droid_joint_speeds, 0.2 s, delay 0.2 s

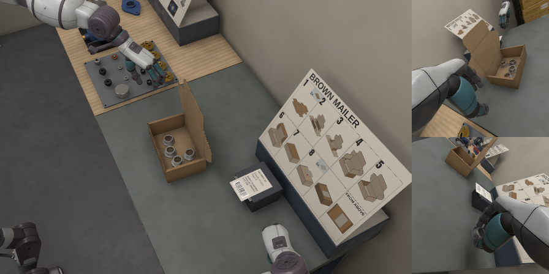R joints 100 60 -73 63 122 -64 -84, 846 -506 82, 24 4 -97, 32 94 11, 26, tips 22 33 153, 30 81 154, 5 78 154. L joints 132 61 -110 108 98 -36 -6, 740 205 158, 8 -10 -99, -65 75 -13, 48, tips 21 -23 153, 30 -92 155, 6 -93 155. Torso joints 426. Base. Camera 487 -785 1201, 26 53 -81, 90 -44 0

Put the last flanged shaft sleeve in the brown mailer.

[0.08, 0.13, -0.16, 0.69, -0.21, 0.34, 0.55, 0.91, 0.000, 0.000, 0.000, 0.001, -0.006, -0.005, 0.004, -0.005, -0.006, 0.01, 0.01, 0.01, 0.01, 0.00, -0.01, 0.00, 0.59, 0.000, 0.000, 0.000, 0.000, 0.000, 0.000, 0.000, 0.000, 0.000, -0.005, 0.000, 0.000, 0.00]
